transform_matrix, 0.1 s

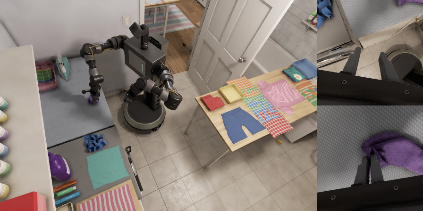R 580 -73 884, 20 -12 -97, -32 -95 6, 6. L 466 220 1070, 35 -35 -87, -80 -59 -9, 38. Base. Camera 924 897 2238, -45 -34 -83, -70 71 9
right matrix: 0.927 -0.319 0.197 0.580 -0.299 -0.946 -0.125 -0.073 0.226 0.057 -0.972 0.884; gripper: 0.006
left matrix: 0.481 -0.801 0.355 0.466 -0.724 -0.592 -0.355 0.220 0.494 -0.086 -0.865 1.070; gripper: 0.038
base: 0.000 0.000 0.000

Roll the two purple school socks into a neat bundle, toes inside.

right matrix: 0.882 -0.382 0.276 0.575 -0.372 -0.924 -0.090 -0.081 0.289 -0.023 -0.957 0.892; gripper: 0.005
left matrix: 0.482 -0.801 0.355 0.466 -0.724 -0.592 -0.354 0.220 0.494 -0.086 -0.865 1.070
